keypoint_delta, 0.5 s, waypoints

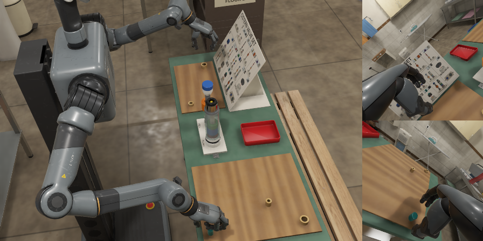R 0 1245 741, 0 100 0, 100 0 -5, 59, tips 17 9 124, 27 84 125, 6 84 124, -13 41 66. L 21 1058 1517, 0 100 0, -100 0 5, 50, tips 17 -13 124, 27 -80 125, 6 -80 125, -13 -41 66. Base. Camera 1310, -5 70 71, 100 8 0

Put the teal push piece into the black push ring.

R501528502513499498487500499t500509500i500496500m500495500r500500500 L500500500496500501505500500t500500500i500499500m500500500r500500500 B500500500
